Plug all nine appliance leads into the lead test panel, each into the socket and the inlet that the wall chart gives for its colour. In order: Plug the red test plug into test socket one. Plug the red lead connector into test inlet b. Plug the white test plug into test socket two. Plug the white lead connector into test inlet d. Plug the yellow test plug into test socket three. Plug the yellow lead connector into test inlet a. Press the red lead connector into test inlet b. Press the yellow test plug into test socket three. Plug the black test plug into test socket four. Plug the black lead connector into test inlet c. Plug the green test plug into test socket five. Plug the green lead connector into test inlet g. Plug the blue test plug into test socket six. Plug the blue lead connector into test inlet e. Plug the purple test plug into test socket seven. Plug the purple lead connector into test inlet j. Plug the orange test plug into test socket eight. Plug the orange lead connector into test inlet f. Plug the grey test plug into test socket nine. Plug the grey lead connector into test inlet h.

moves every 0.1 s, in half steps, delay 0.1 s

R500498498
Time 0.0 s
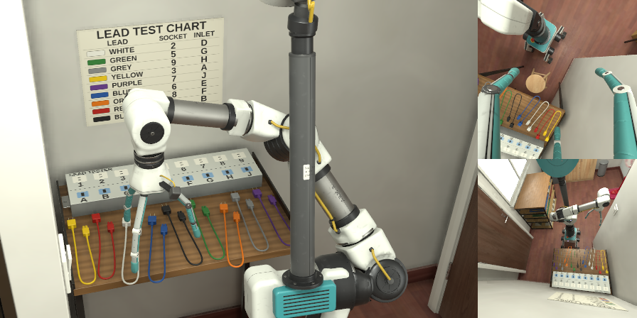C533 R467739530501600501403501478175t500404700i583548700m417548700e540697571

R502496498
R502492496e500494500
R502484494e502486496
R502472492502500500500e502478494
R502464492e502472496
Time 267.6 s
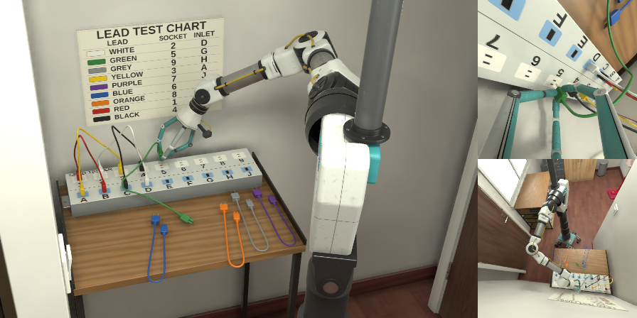C533 R452800704447585497420450466015t500493695i516506698m484506698e562690671

hold
hold
R502506494500500504500m526495491
R504514492500500508500
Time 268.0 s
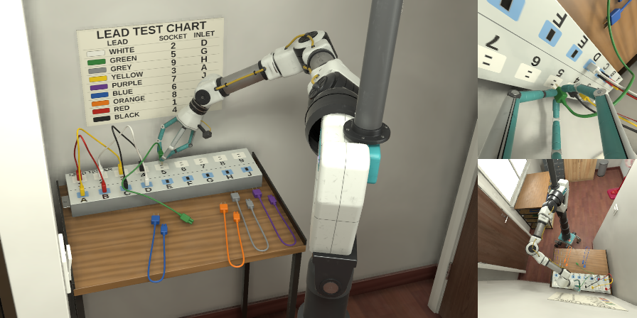C533 R452801704447585497420450467015t500493695i516506698m484506698e562690671

R504516492i474495491
R504512494i474496491e490506498
R502506496
R502502498
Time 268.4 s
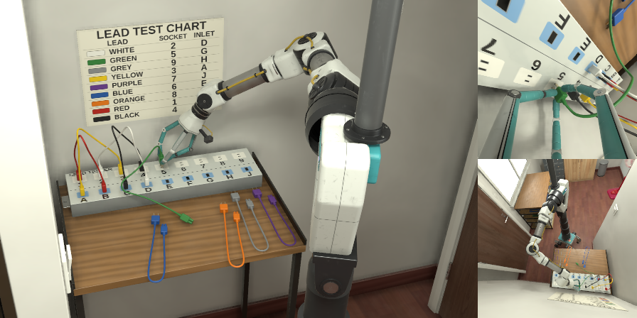C533 R452804703445583497422447467015t500493695i517506698m484506698e562691670

R504504498t500502499
R504504496
R502504496i473495490
R502504496
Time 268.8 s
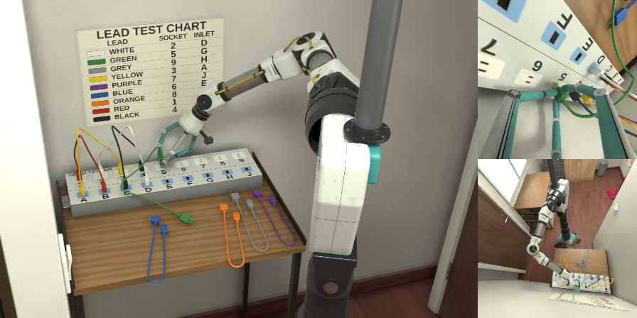C533 R452805703444583497422447467015t500493695i517506698m484506698e561691670

hold
Ri474496491m525495491
Rt500502500
hold
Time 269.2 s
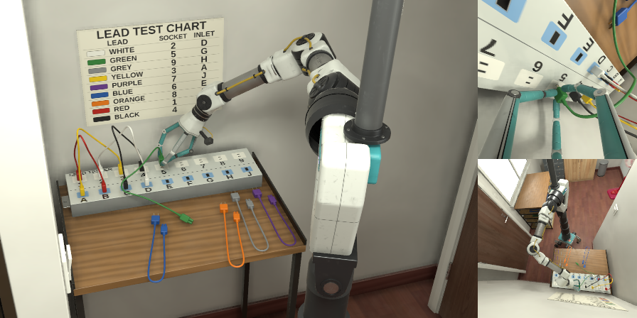C533 R452805703444583497422447467015t500493695i516506698m484507698e560692670

Rm526494491
hold
hold
Rm526495491
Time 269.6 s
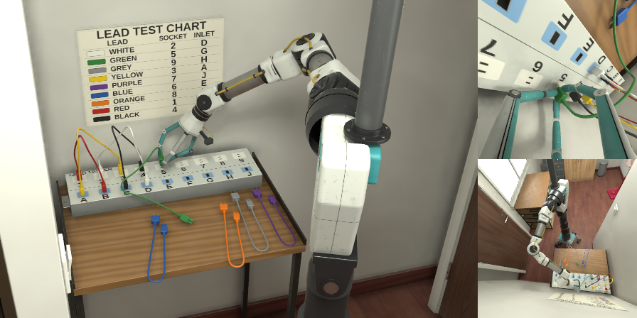C533 R452805703444583497422447467015t500493695i516506698m484507698e560692670

hold
hold
Rm525495491
hold
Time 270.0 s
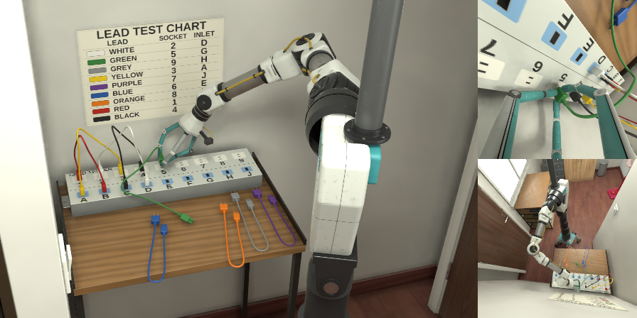C533 R452805703444583497422447467015t500493695i517506698m484507698e560692670

hold
Rt500501500m526494491
hold
hold
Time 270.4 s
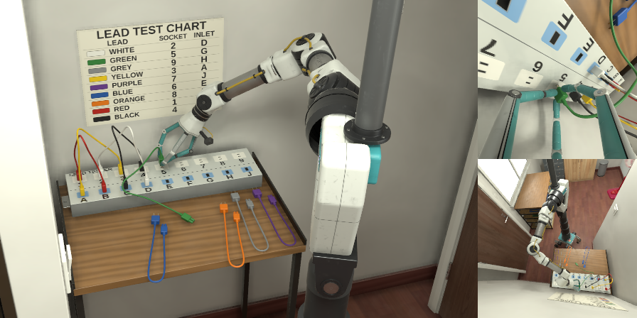C533 R452805703444583497422447467015t500493695i516506698m484507698e560692670

Ri473496490
hold
Rm526495491
hold
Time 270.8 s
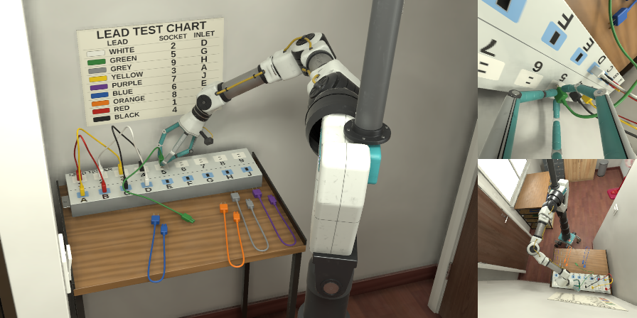C533 R452805703444583497422447467015t500493696i516507698m484507698e560692670

hold
R500506494t500504498i468492487m531492488
R500512494t500508497i463490484m535489485
R500516494t500508496i463489483m536489484
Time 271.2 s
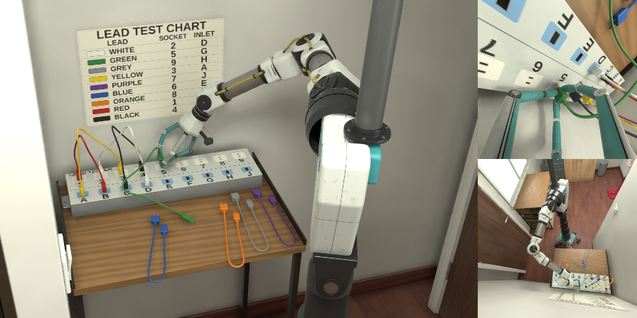C533 R452805703444583497422447467014t500494695i516506698m484507698e560692670

R500516496i462489483
R500518494t500507498i464490485m537488484
R500522494
R500526494t500506499m537488484
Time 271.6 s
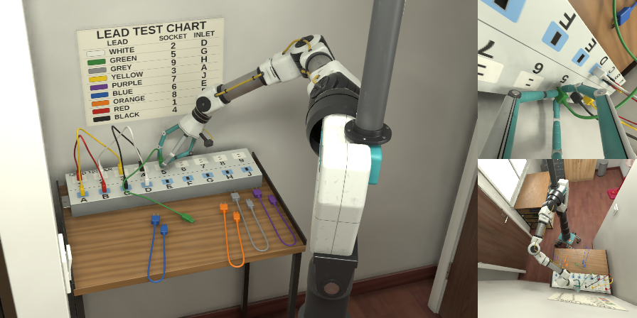C533 R452807703444583497422446467013t500495694i516507698m484507698e559693670

R500530494m536489484
Rt500510495i469484486m531484486
hold
R498514492500500498500
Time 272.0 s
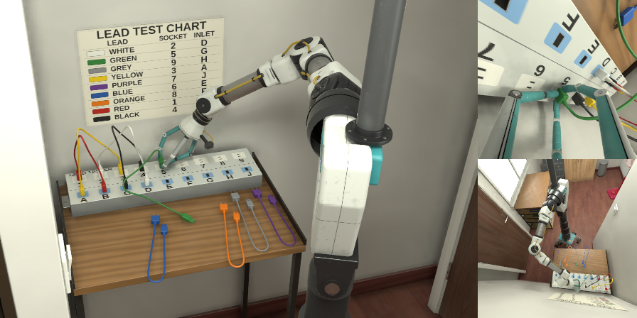C533 R452808703444583497423446467012t500497693i516507698m484506698e559694670

R498504494
R498500494
R498496494
R498496494
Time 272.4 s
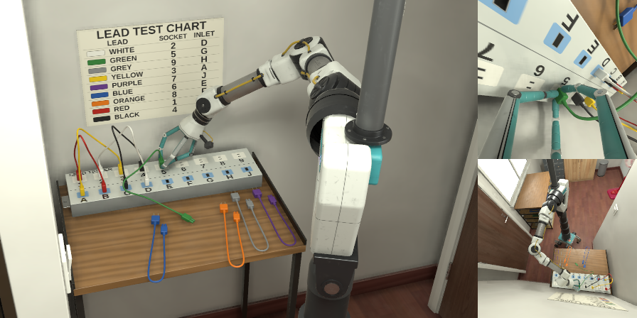C533 R452808703444583497422446467012t500496693i516506697m484504698e559694670

hold
R500500494
R500502494t500512496i469487487m531489487
hold
hold
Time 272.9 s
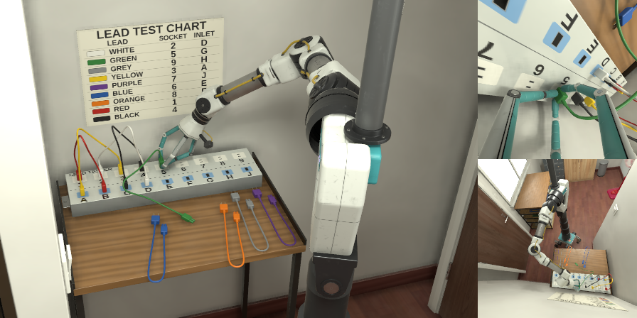C533 R452808703444583497422446467013t500495694i516506697m484504698e559694670

Rt500506498i484493495m516494495
Rt500499500i500499500m500499500
Ri501500500m499500500
Rt500498500i501500500m499501500
Rt500498500i501501500m499501500
Rt500497500i502501500m499502500
R500498494t500496500i503502500m497502499
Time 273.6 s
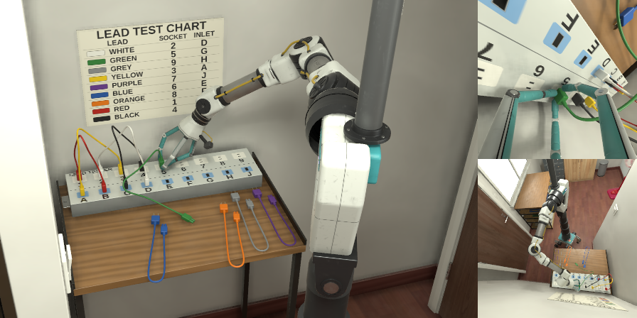C533 R452809703444583497422447467018t500493694i518507698m481505698e559694670

Rt500496501m498502500
Rt500496501i500501500m499501500
Rt500496502i499499500
R504496496t500495502
R504492496i499499500
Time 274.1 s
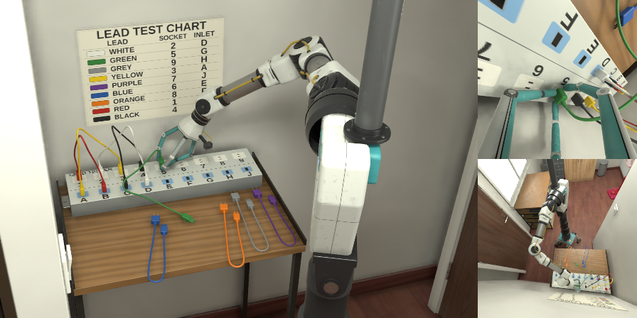C533 R451809703444583497422447467022t500491693i520508698m479507698e559694670

R508486496
R512478496
R518466492t500497501
R526452485t500496501i501502500m500501500
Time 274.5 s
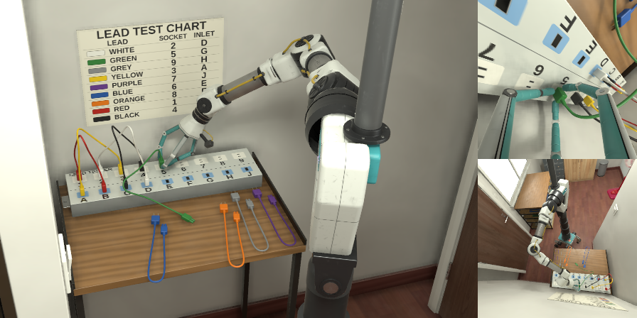C533 R452807703444583497422447467025t500487695i519507698m479507698e560693670

R537448465498504490500t500493503i501503501m500503501
R551456437493512474500i501503501m500503501
R554474409489522456500t500495502i501503501m500503501
R549496389487530442500t500496501i501502501
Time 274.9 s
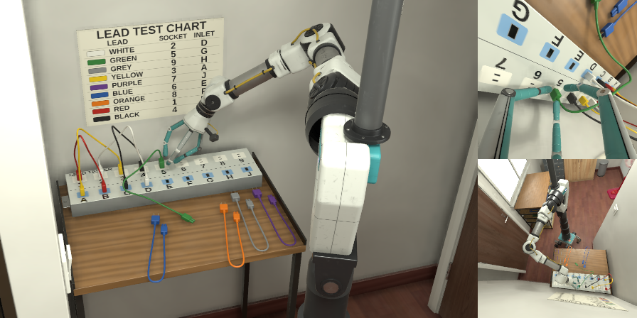C533 R459800697451587497417452471032t500480698i520510699m479510699e566685671

R537516381488534434500t500497501m500502500
R527524383492538430500t500498501
R517526386496538428500
R511528386498540428500
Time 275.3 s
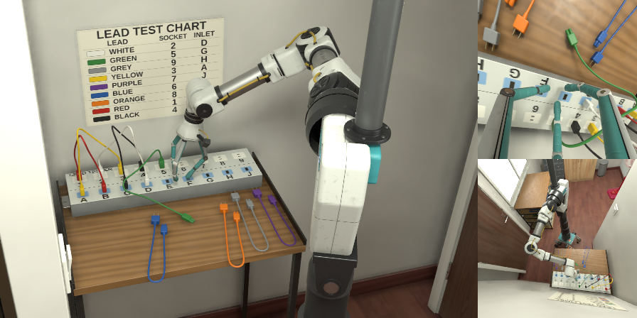C533 R468803679485599498402485491036t500476699i521512699m479512699e563687671

R503528384502538428500
R499528384506538428500e351596445
R493526388510536428500e342588430
R490524394514534432500
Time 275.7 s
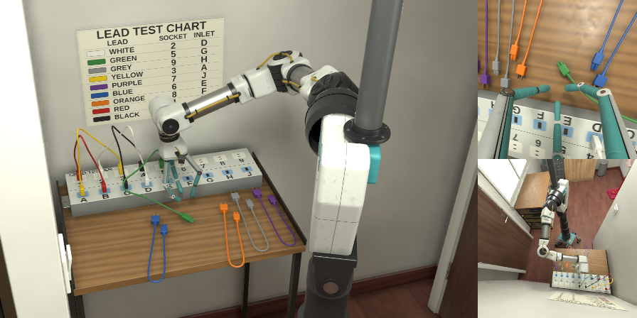C533 R472808660525597498404525513036t500475699i521512699m479512699e544703666

R488520406517530438500
R492514426515522452500
R497508450511514466500
hold
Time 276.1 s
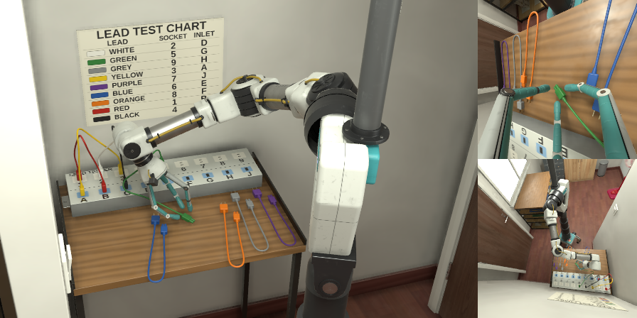C533 R472811646555583500421552531036t500475699i521512699m479512699e520715652

hold
hold
R502498498
hold
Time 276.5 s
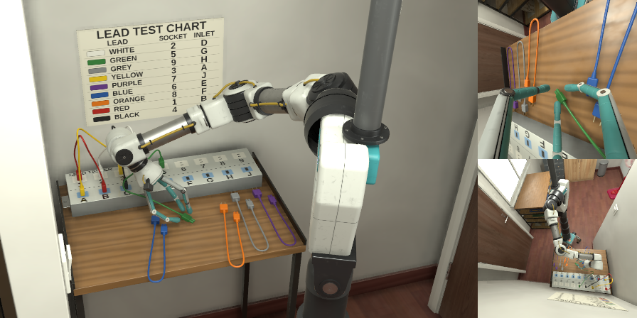C533 R472811644559580500424556533036t500475699i521512699m479512699e515717647

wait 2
R508500512492500502500t500502499i497499499m503498499
R515504526484498506500t500511497i486492496m513492496
R521522534480498506500t500503499i495497499m504498499
R521538532482496506500t500511497i486492495m514492495
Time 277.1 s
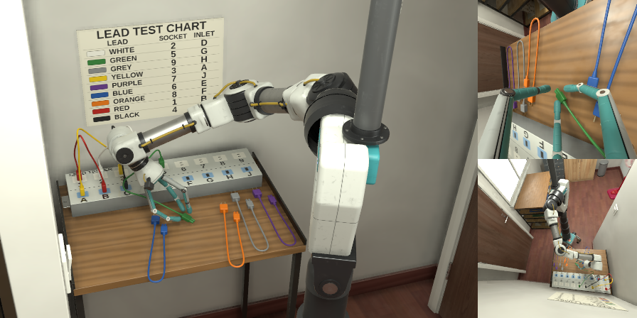C533 R473812646559581497423556531026t500480698i516509698m483509698e516717648

R514540520t500494503i508505503m493504503
R506530510t500494502i509505503
hold
R504510498500500502500t500498500i511509504m491508503
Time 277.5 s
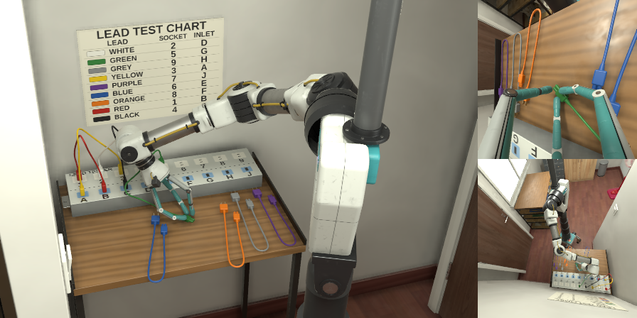C533 R475817650557582492422557525018t500479699i511504696m488505697e518718648

Ri513512505m490510504
Ri514514505m489512504
Ri516516506m496505501
Ri517519506m501499499
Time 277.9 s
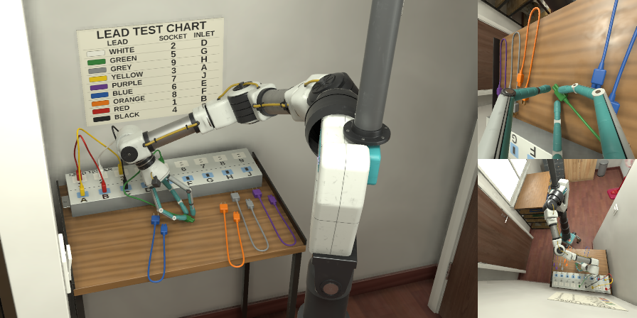C533 R474818650556582492421556525028t500477699i512502695m478513700e518718648

Ri518521507m503497499
Ri512517505
Ri503506502
Ri502506502
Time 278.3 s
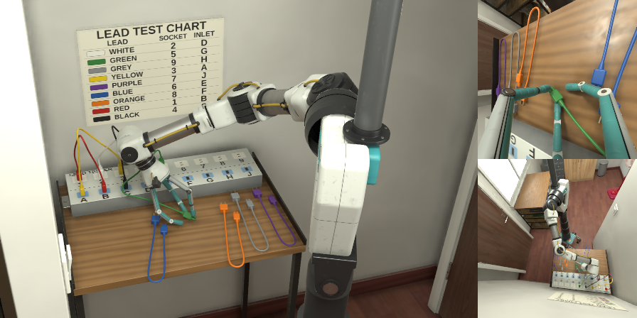C533 R474818650556582491421556525036t500477699i524513700m479512699e518719648

Ri501505502
Ri501505502
Ri500505502
hold
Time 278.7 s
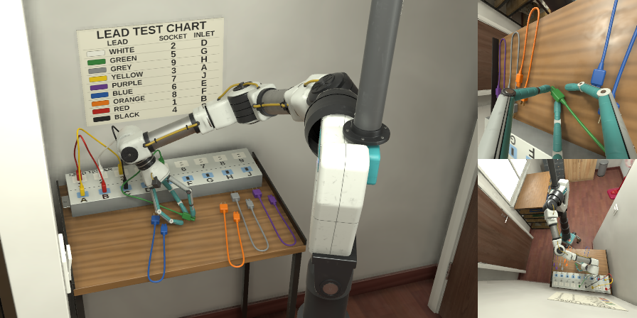C533 R474818650556583491421556525035t500477699i523512700m480512699e518719648

Ri499505501
hold
Ri499505501
hold
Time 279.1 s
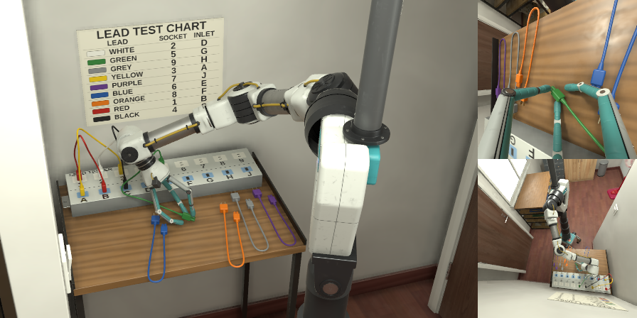C533 R474818650556583491421556525035t500477699i522512700m480512699e518719648

Ri499505501
Ri498505501
hold
hold
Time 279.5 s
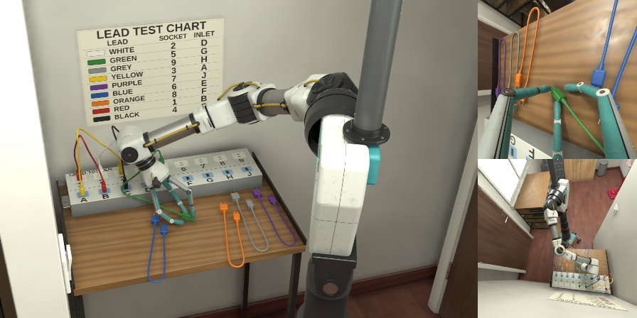C533 R474818650556583491421556525034t500477699i521512700m480512699e518719648

hold
R504500504t500504500i495500500m504498500
R504500508i495498500m504497500
Rt500504500i495497500m504497500
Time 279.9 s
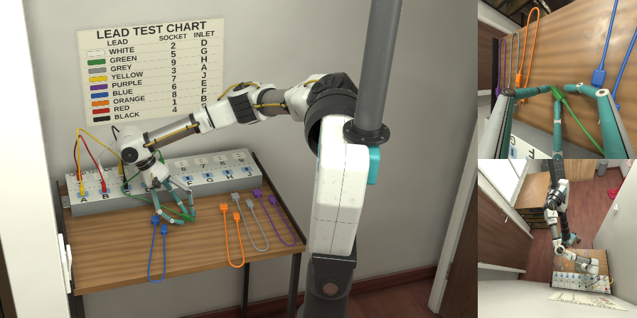C533 R474818650556583491421556525031t500478699i519511700m481512699e518719648

R502496502t500504500i496497500m504497500
R502492498t500499500i495498500m504498500
R502488496t500499500i495497500m504498500
R504476494i495497500m504498500
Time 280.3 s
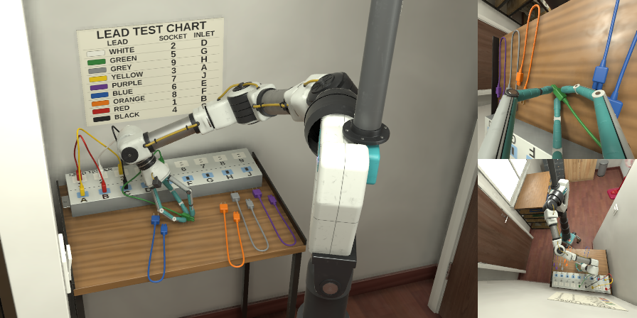C533 R475819651556582492421556525019t500482699i513507700m486508699e518719648

R506462492504502502500t500501500i498499499m502499499
R514432496510508510500t500508498i490495496m510494496
R524408499518514520500t500515495i481490491m519490492
R540396505529522531500t500518493i476487488m524487489e620414585
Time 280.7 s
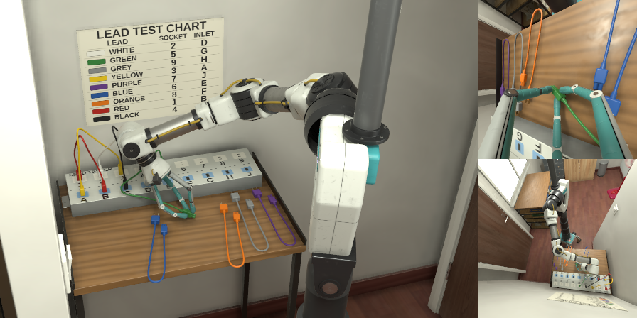C533 R475814650555583493421555527015t500483699i511505699m488506699e521716652

R554402505535528539500t500512495i475489488m524489489
R560420509539532545500
R562438513541534545500t500510497m524490489
R563452523541534545500i475490488
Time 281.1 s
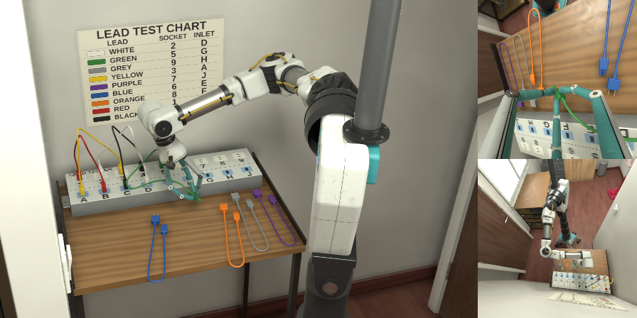C533 R481799653536593503417530546009t500489696i510503699m489504698e542702666

R559462529541534545500t500509497m524491489
R553474535541532547500
R545486535541532547500i474491488m525491489
R535496537541532547500
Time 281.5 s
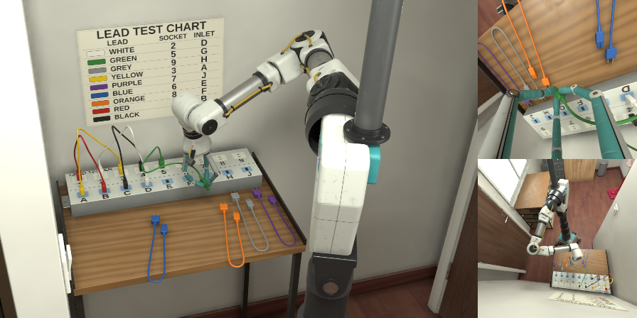C533 R489793659513597522424495565009t500489696i510503698m490504698e561688671

R527502541541532547500
R521508548541532547500i473492488m525492489
R515512554541532547500
R507518564543532547500i473493488m526492489
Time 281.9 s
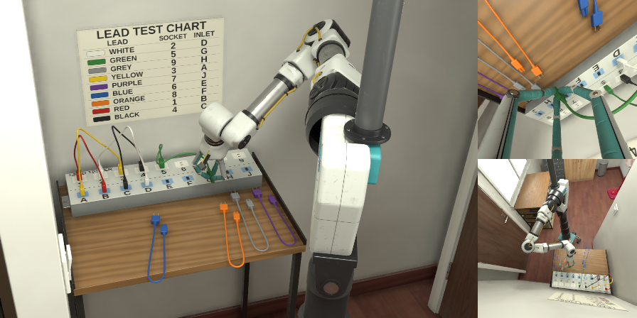C533 R492793668493590543443461572009t500489696i510503698m490504698e569682671

R498522572541532547500t500508498
R492528572535526539500i473494489m526493490
R488530566527518529500m525493490
R487526552
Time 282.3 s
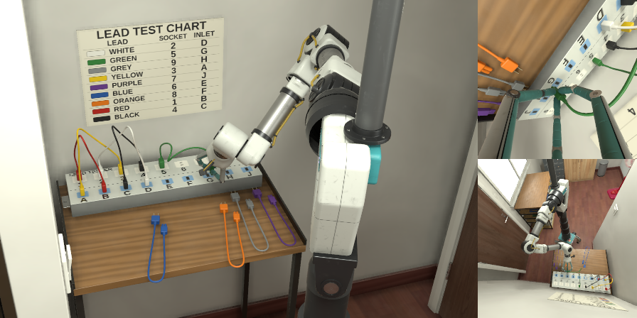C533 R491796681482575564470434569008t500490697i510503699m490505698e568688671

R489522538508504508500t500507498i472494488m526492489
R493512522
Rt500506498i472495488
Rm525493489
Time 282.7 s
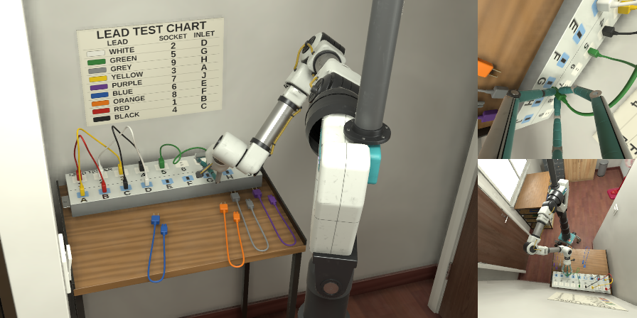C533 R489800689479569570478427565008t500490697i510504699m490506698e567692670

hold
Rt500505498i472495488
R502496498m526493489
R500498500496502500500t500505499
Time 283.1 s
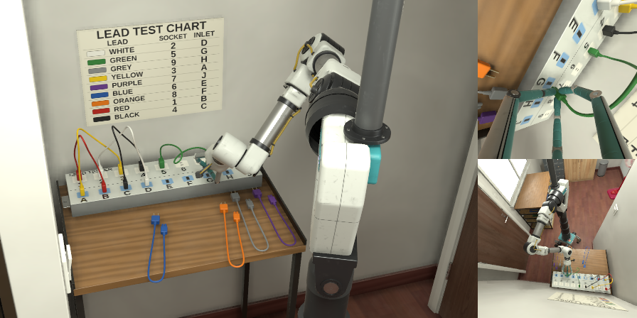C533 R489800690479569570478427565009t500490697i510504699m490506698e566692670

R498500502488508500500i472496488
R496502504482512498500t500504499
R496502504480514498500i471496488
R496502504478514497500
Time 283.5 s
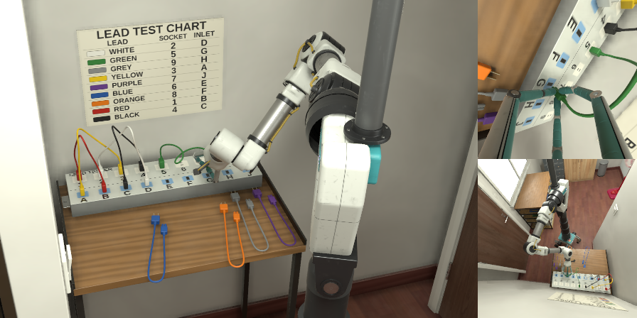C533 R488801690483573566480432570009t500490697i510504699m490506698e567691670

R498504506478514497500
R498504504480512498500
R500504502t500503499i471496488m527494489
R500504498494504500500
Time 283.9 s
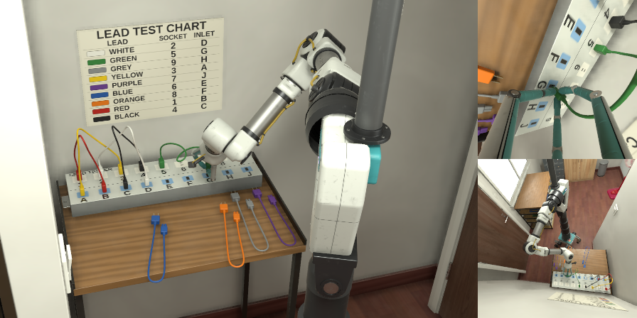C533 R488803691489581558485441579009t500490697i509504699m490506698e566689671

R502504498
R502504498
R502506498
R504506498
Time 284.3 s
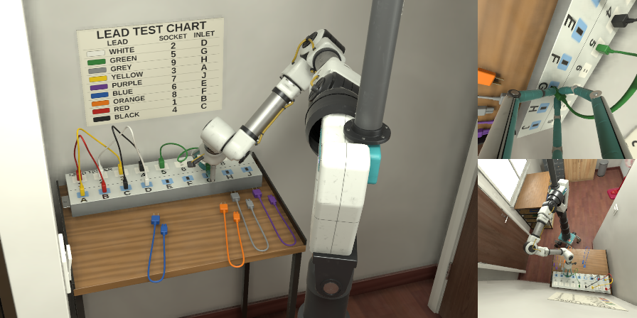C533 R488804691489582557486442580009t500490697i510504699m490506698e566690671

R504506498
R502506498t500502500
R502504498
hold
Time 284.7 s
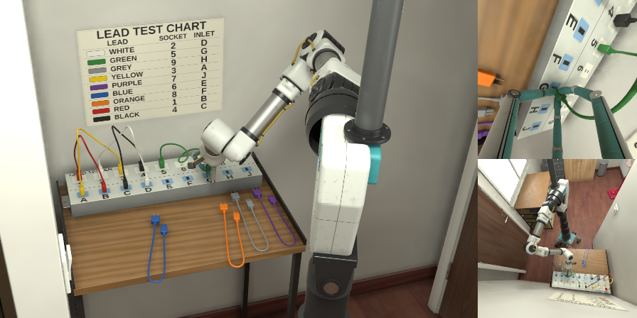C533 R488805691489581557486442580009t500490697i509504699m490506698e566690671

Rm528494488
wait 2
R502504500t500509497i460489480m538488481
R502506500498500500500t500510496i458488478m539487480
R502506500490500496500i460490479m539487479
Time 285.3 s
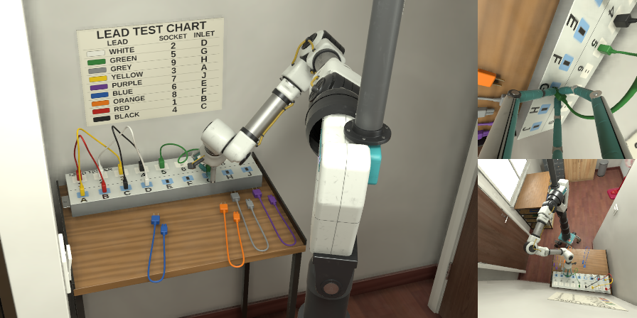C533 R488805691489581557486442580008t500490697i510504699m490506698e566690671

R502502502478500493500i461491481m537489482
R500498506470500491500t500508497
R500498506468500489500t500507498i461492481
R500502504476500493500
